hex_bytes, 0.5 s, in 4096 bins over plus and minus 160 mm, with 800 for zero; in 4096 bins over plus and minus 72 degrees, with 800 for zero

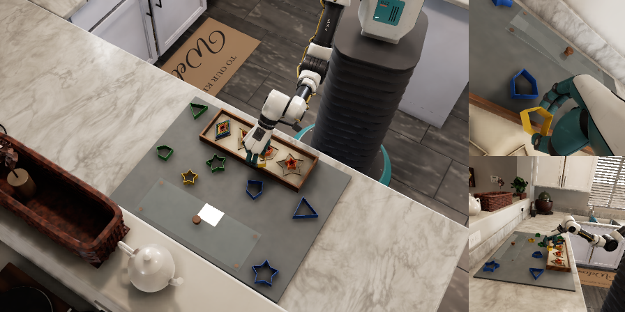R 92 1554 960, 0 100 -1, -62 -1 -78, 36, tips 15 19 124, 24 70 125, 6 70 125, -10 43 56, -22 42 51. Base. Camera 1642, 0 85 53, 100 -1 0

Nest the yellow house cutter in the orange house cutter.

7846348338017FCC0EC8E7FB8107FF800800800800800800800800800800800800800800800
